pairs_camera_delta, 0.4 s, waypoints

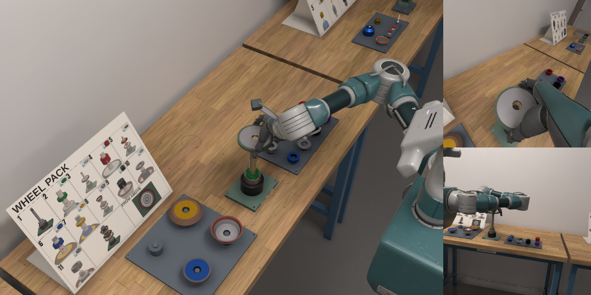R 93 -13 1422, -47 62 63, 18 -63 75, 96, tips 6 8 126, 30 116 117, 4 127 121, -15 127 112, -28 36 54. Base. Camera 1244, -2 -69 -73

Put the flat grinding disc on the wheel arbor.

position x=+0 y=+95 z=+99 rotation rx=+0.0 ry=+0.0 rz=+0.0 grip=-13 thumb thumb_x=+3 thumb_y=+13 thumb_z=+1 index index_x=-2 index_y=-11 index_z=+4 middle middle_x=+0 middle_y=+0 middle_z=+0 ring ring_x=+0 ring_y=+0 ring_z=+0 little little_x=-1 little_y=+0 little_z=+0 | base forward=+0 left=+0 turn_left=+0.0
